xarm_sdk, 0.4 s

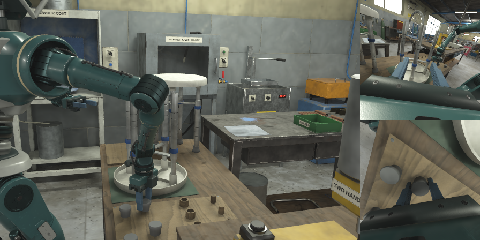R 285 -370 30, 0 0 -100, 99 13 0, 40. L 459 143 292, 12 -99 0, -99 -12 0, 56. Base. Camera -476 -1082 607, 78 58 -25, 60 -80 2
right.set_servo_cartesian([284.5, -369.7, 29.7, -179.9, 0.1, 97.2])
right.set_gripper_position(312)
left.set_servo_cartesian([458.6, 143.0, 292.1, -82.5, -89.8, 179.4])
left.set_gripper_position(430)
base.move(0.0, 0.0, 0.0)

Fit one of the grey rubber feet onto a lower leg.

right.set_servo_cartesian([285.2, -369.7, 92.1, -180.0, 0.1, 97.1])
right.set_gripper_position(235)
left.set_servo_cartesian([458.4, 143.1, 292.2, -78.0, -89.8, 174.9])
